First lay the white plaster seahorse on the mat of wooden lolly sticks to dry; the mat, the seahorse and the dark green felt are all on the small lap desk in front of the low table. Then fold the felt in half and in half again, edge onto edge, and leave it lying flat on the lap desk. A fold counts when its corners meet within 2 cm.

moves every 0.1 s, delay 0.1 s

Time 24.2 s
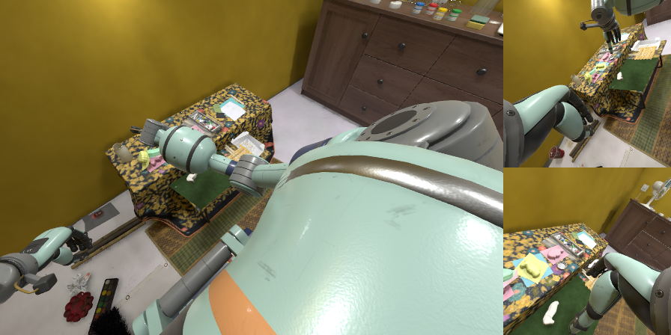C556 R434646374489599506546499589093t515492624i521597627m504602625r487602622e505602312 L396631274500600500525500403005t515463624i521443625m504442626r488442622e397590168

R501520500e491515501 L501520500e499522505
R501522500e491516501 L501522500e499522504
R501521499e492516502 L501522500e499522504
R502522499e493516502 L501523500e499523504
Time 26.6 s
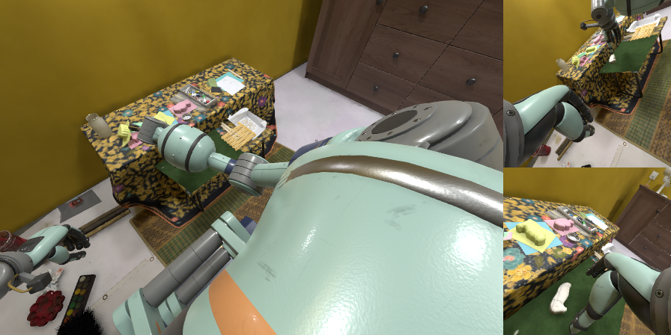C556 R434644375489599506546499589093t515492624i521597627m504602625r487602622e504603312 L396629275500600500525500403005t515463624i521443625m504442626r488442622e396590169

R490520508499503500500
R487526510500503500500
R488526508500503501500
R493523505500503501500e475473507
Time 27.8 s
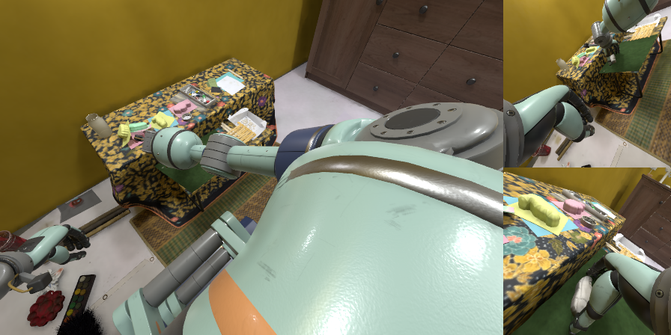C556 R427664381490599506551500586093t515492624i521597627m504602625r487602622e489588316 L396629275500600500525500403005t515463624i521443625m504442626r488442622e396590169

Rt500507501i500502499m500495500r500495500
Rt500510500i500497499m500492500r500492500
Rt500510499i500492499m500490500r500490500
Rt500509499i500491499m500490500r500490500
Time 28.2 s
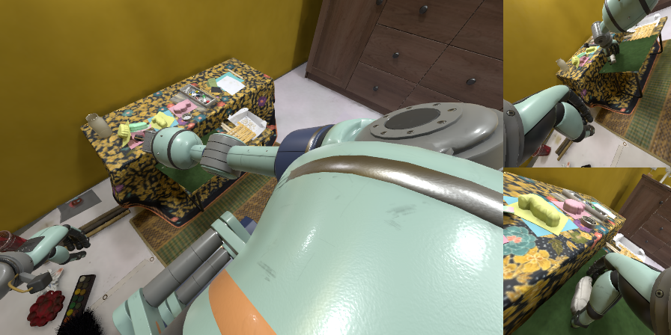C556 R427664381490599506551500586080t515501625i521596626m504595625r488595622e489588316 L396629275500600500525500403005t515463624i521443625m504442626r488442622e396590169

Rt500495500i500491500m500489500r500490500
Rt500505501i500499501m500501500r500498500
Rt501514500i500498501m500502500
Rt501523499i500495500m500501499
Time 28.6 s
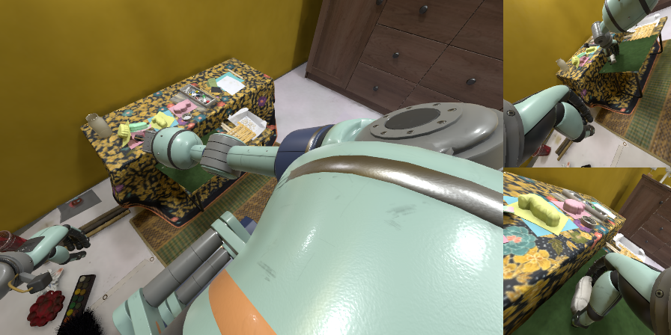C556 R427664381490599506551500586072t515502625i521591626m504587625r488586622e489588316 L396629275500600500525500403005t515463624i521443625m504442626r488442622e396590169

Ri500490500
Ri499485500m500495500r500499500
Rt501516499i499483500m500494500r500497500
hold
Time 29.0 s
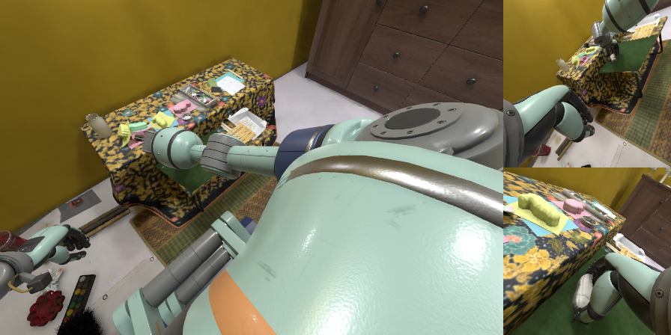C556 R427664380490599506551500586068t515508624i522594625m504588625r488587622e489588316 L396629275500600500525500403005t515463624i521443625m504442626r488442622e396590169

Rt501517499i499485501
hold
hold
Rt501518499m501499500
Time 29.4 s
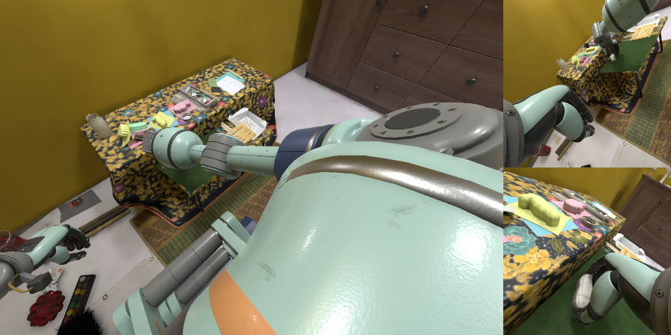C556 R427664380490599506551500586067t515507624i522593625m503585625r488584622e489588316 L396629275500600500525500403005t515463624i521443625m504442626r488442622e396590169

R503498497
hold
hold
hold
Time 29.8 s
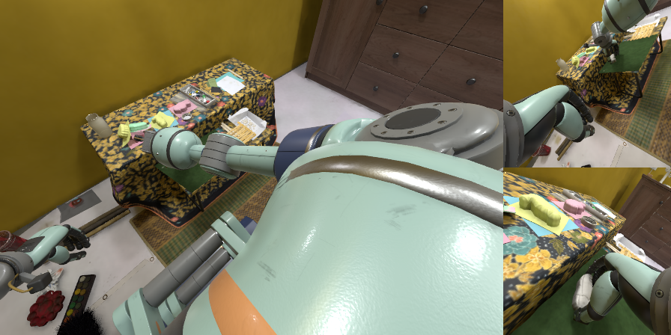C556 R427664380490599506551500586067t515508625i522594625m503586625r488584622e488588315 L396629275500600500525500403005t515463624i521443625m504442626r488442622e396590169

R505490498
R505482497t502517499i498484500m501498500
R506479497e512504508
R510478500500498501500
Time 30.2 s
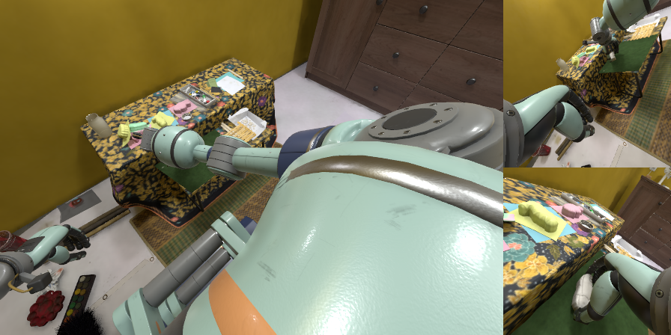C556 R427659380490599506551500586067t515508625i522594625m504585625r488584622e492590316 L396629275500600500525500403005t515463624i521443625m504442626r488442622e396590169

R518477506500496500500
R531483514500492500500
R542490520500486500500
R551497525499484500500
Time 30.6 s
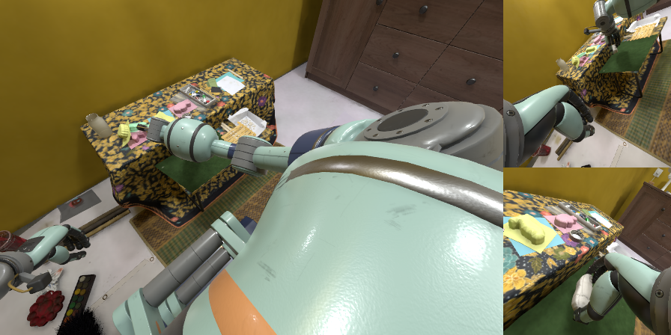C556 R436651383489599505543500590067t516508625i522593625m504585625r488584622e505596322 L396629275500600500525500403005t515463624i521443625m504442626r488442622e396590169

R552498527499483501500
R552499528500483501500
R553499528500483501500
R553499527500484501500
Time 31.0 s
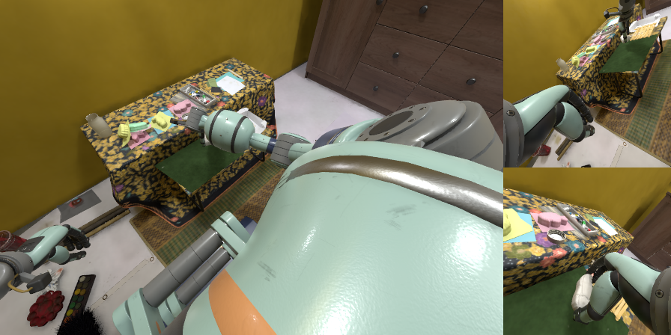C556 R458650394488599502519500598067t516508625i522593625m504585625r488584622e531601329 L396629275500600500525500403005t515463624i521443625m504442626r488442622e396590169

R553499527500484500500
R552500527500484500500
R551500527500484501500
R543506521500486501500
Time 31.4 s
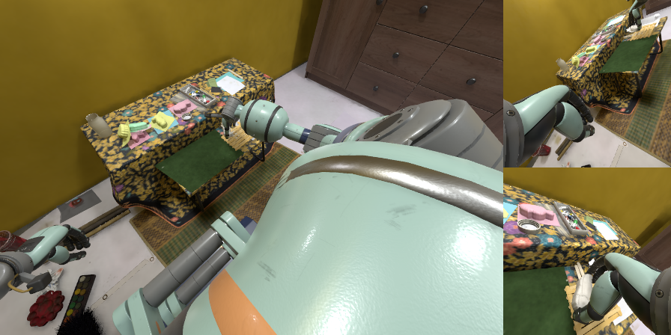C556 R479650405488599499496500600067t516508625i522593625m504585625r488584622e554597333 L396629275500600500525500403005t515463624i521443625m504442626r488442622e396590169

R532513516500490500500
R518521508500495500500
R507523503
R502518499
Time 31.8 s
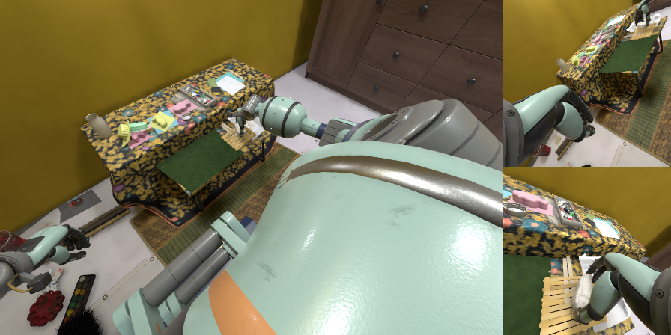C556 R490656411488599497483501599067t516508625i522593625m504585625r488584622e564593334 L396629275500600500525500403005t515463624i521443625m504442626r488442622e396590169

hold
hold
hold
R500502499
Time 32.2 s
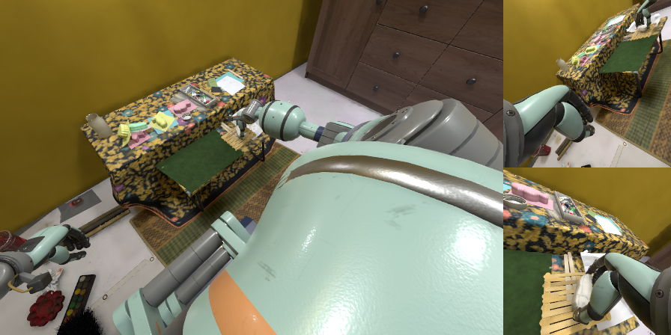C556 R490659411488599498483500599067t516508625i522593625m504585625r488584622e563594333 L396629275500600500525500403005t515463624i521443625m504442626r488442622e396590169

R500503499
R500505500i497484501m502499500
R501505500
R501505499
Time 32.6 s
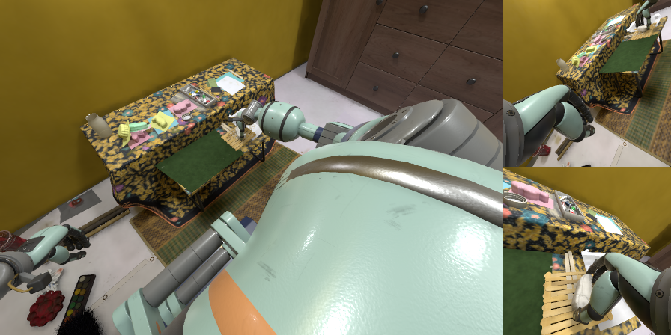C556 R490660411488599498483500599067t516508625i521594625m504585625r488584622e562595333 L396629275500600500525500403005t515463624i521443625m504442626r488442622e396590169

R501505499501500500500
R501505499
R501501500
R501500499
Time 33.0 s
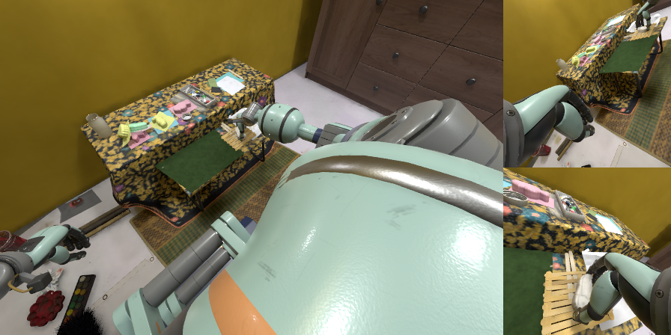C556 R490661411488599499483499599067t516507625i521594625m504585625r488584622e562595333 L396629275500600500525500403005t515463624i521443625m504442626r488442622e396590169

hold
hold
hold
hold
Rt500517499i498485500
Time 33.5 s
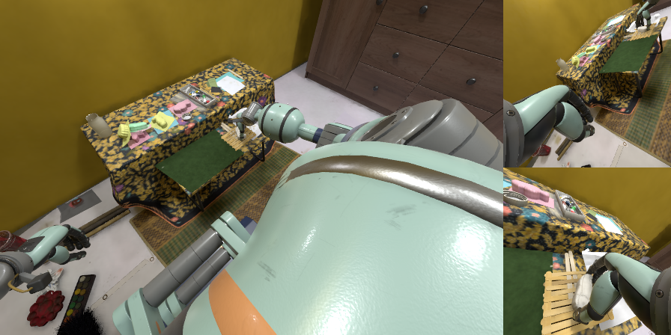C556 R490661411488599499483499599067t516508625i521594625m504586625r488584622e562595333 L396629275500600500525500403005t515463624i521443625m504442626r488442622e396590169

Rt500508500i499493501m501499500
Rt501500500i500500501m500501500
Rt500499500i500501500r500501500
Rt500499500m500501500
Rt500499500i499500500m500501500r500502500
